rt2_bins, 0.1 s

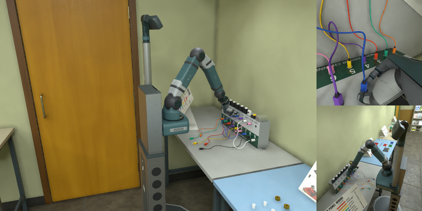R 595 112 156, 77 -38 -51, -3 78 -62, 15, tips 16 26 124, 15 67 125, 7 43 67. Base. Camera -425 -1480 812, 24 92 -30, 96 -26 -3

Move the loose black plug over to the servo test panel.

0 120 129 132 128 130 130 198 128 128 128 128 128 128 128 127 129 128 128 128
